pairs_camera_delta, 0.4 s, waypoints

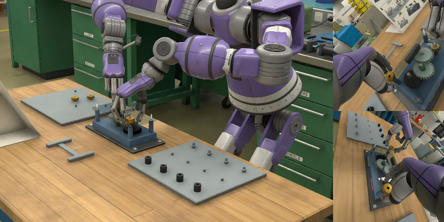R -156 -45 1765, -2 94 35, 5 35 -93, 32, tips 14 23 125, 24 70 125, 6 71 125, -10 40 66. L -103 19 1592, -1 94 34, 98 -6 21, 32, tips 15 -23 124, 23 -70 125, 6 -71 125, -10 -40 66. Base. Camera 662, 1 -94 -34

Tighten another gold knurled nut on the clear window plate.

R: position x=-1 y=+0 z=-1 rotation rx=+0.5 ry=-31.9 rz=-12.1 grip=+1 thumb thumb_x=+0 thumb_y=+0 thumb_z=+0 index index_x=+0 index_y=+0 index_z=+0 middle middle_x=+0 middle_y=+0 middle_z=+0 ring ring_x=+0 ring_y=+0 ring_z=-1 | L: position x=+0 y=+0 z=+1 rotation rx=+0.3 ry=-32.1 rz=-12.2 grip=+1 thumb thumb_x=+0 thumb_y=-1 thumb_z=+0 index index_x=+0 index_y=+0 index_z=+0 middle middle_x=+0 middle_y=+0 middle_z=+0 ring ring_x=+0 ring_y=+0 ring_z=+0 | base forward=+0 left=+0 turn_left=+0.0
